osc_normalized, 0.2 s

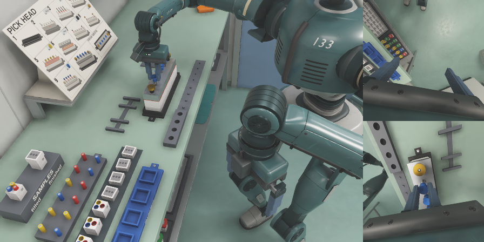R 388 -376 127, 0 0 -100, 71 -71 0, 20. L 466 229 265, 0 0 -100, 0 100 0, 110. Base. Camera 745 491 822, -33 -63 -70, -86 51 -6

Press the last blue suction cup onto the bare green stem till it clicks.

[0.003, -0.005, 0.000, 0.000, 0.000, 0.000, 0.83, 0.000, 0.000, 0.000, 0.000, 0.000, 0.000, -1.00, 0.000, 0.000, 0.000]
